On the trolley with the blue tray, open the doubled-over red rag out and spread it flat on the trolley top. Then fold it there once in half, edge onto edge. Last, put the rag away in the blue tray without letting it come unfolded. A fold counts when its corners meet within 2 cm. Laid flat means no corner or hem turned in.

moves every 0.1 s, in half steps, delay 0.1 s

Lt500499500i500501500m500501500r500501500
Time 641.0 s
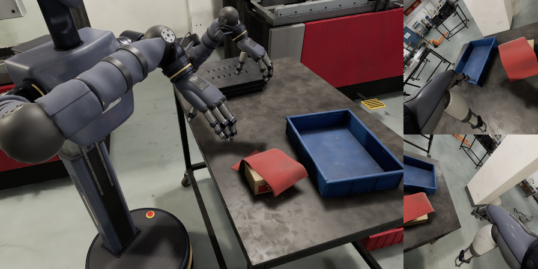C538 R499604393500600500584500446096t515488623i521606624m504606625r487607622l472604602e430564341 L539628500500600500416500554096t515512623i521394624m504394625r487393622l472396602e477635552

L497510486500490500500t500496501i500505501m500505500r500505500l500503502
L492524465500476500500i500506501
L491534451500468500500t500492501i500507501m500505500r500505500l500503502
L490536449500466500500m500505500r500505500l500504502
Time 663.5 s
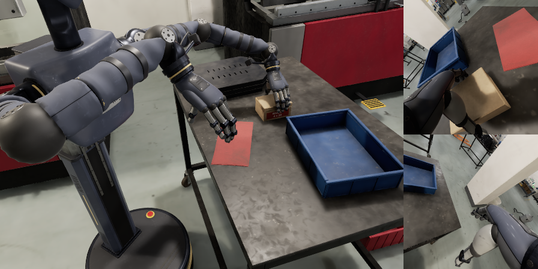C538 R499604393500600500584500446096t515488623i521606624m504606625r487607622l472604602e430564341 L566675527500600500478500597096t516524616i521382617m504382618r487381614l473387596e491600557

L498438499
L500430500
L500434500
L500460500
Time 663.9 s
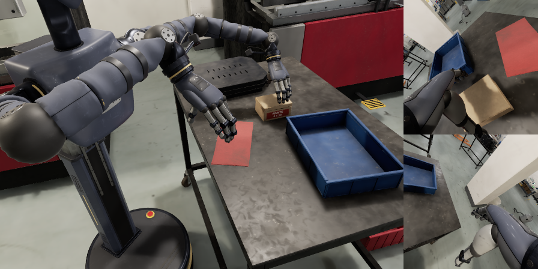C538 R499604393500600500584500446096t515488623i521606624m504606625r487607622l472604602e430564341 L566662527500600501478499597096t516524616i521382617m504382618r487381614l473387596e488595559

L500486500
hold
hold
hold
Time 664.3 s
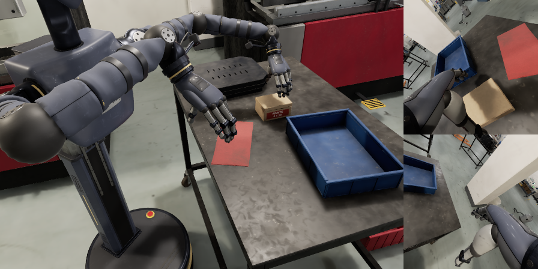C538 R499604393500600500584500446096t515488623i521606624m504606625r487607622l472604602e430564341 L566658527500600500478500597096t516524616i521382617m504382618r487381614l473387596e488595559

hold
Lt499499501i500502501m500501500
Lt500496503i500505504m500504502r500502501l499498499
Lt502492505i500509506m500508505r500506504l499501501
Lt503490506i500510506m500510506r500508505l499505504
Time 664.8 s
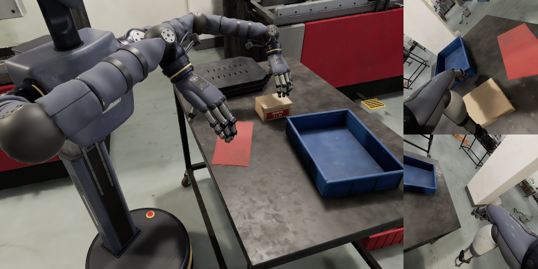C538 R499604393500600500584500446096t515488623i521606624m504606625r487607622l472604602e430564341 L566658527500600500478500597096t516520619i521386620m504385620r487383616l472386595e488595559

Lt500491505m500508505r500508505l500509506
Lt498495503r500507504l500506504
Ll500504503
Ll500503502
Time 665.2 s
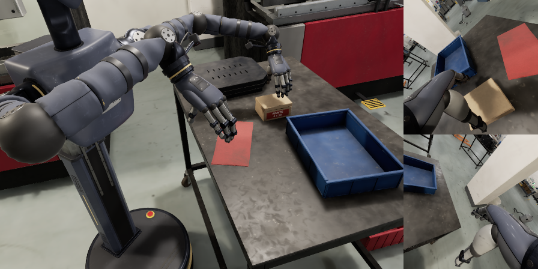C538 R499604393500600500584500446096t515488623i521606624m504606625r487607622l472604602e430564341 L566658527500600500478500597096t515512623i521394624m504393625r487392621l472394601e488595559

R500504504t500504501i500496501m500496500r500496500l500497502 L496500499500498500500t500494501i500504501m500505500r500505500l500504503
R504528529500494500500t500512501i500488501m500488500r500488500l500491505 L480500490500486500500t500486502i500512501m500512500r500512500l501509505
R507556554500486500500t500511501i500487501m500488500r500488500 L462502481500474500500t500485501i500512501m500512500r500512500
R508568567500484500500t500513500i500488500m500488500r500488500l501491504 L451502477500470500500i500509500m500512500r500512500l501508504
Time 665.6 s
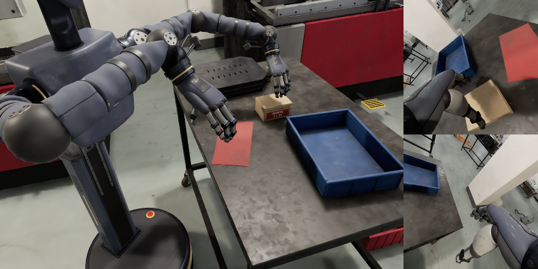C538 R500610399500600500587500450082t515498624i521594626m504596625r488596622l472597606e434567343 L562659525500600501468499595082t515502624i521406626m504404625r487403622l472402606e484589562

R510568570500484500500t500511500i500490500m500488500r500489500l501491503 L449502476500470500500t500495500i500509499m500512500r500512500l500510503e451450526
R510570568500484500500t500509501i500496500m500497500r500494500l501494502 L450502474500468500500i500508500m500505500r500505500l500509502e453452521
R510570568501484498500t500503500i500498500m500498500r500498500l500495501 L452500475498468499500t500499498i500503500m500505500r500505500l500504501
R511568566501484498500t500506500i500497500m500498500r500498500 L451502477500470500500t500501500i500502500l500501500
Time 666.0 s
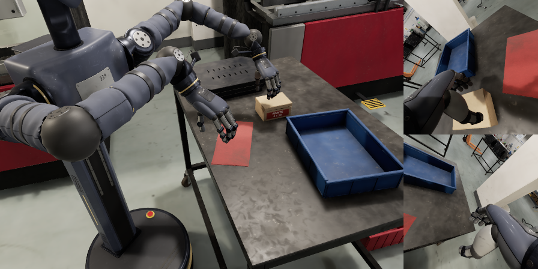C538 R502625414500600500592500461064t515509625i521587626m504589625r488587622l473589609e443574351 L551659519500600501447499585067t515496625i521414626m504413625r487413622l473413609e474578567

R511568566500484500500t501518498i500490500m500493500 L452502475500470500500t500487500i500508499m500507499
R510568568500484500500t500502500i500499500m500499500 L452502475500468500500t500498500i500499500m500501500
R508566567501484498500t500495500m500499500r500499500e532552544 L453502478498470499500t501487499i500504500m500503500
R509556555501488498500i500504500e525572531 L462502481498474499500t500502499i500497500m500498500
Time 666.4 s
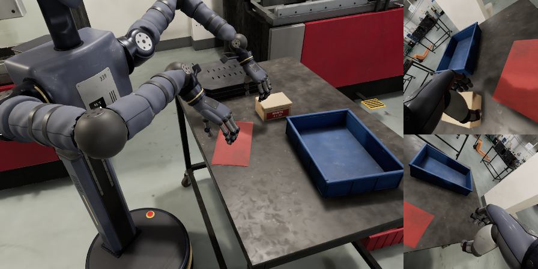C538 R505640428500600499596500473055t515514625i521583626m504585625r488585622l473587609e450583360 L541660515500600501429500570057t515489625i521416626m504417625r487415622l473413609e469566566

R507544543502490501500e518572526 L472502485500480500500t500502500e518430464
R505538536502492501500e512558524 L477502487500482500500m500498500e511464476
R505542536501490498500e510554525 L473506486500482500500e549418418
R506544541501490498500e506558528 L473504486498480499500e581392373
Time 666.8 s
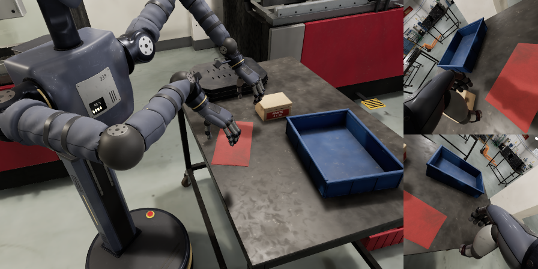C538 R506649437500600500598500480060t515510625i521584626m504585625r488585622l472587609e453596366 L535660512500600499420500560060t515490625i521416625m504416625r487415622l473413609e474553558

R505550543500488500500e505562532 L473514486502476501500e590410359
R509560538500488500500e502570535 L468526477500476500500
R508574540501490498500e497570535 L457544477501478498500
R507576539501492498500e492574533 L456552487501480498500
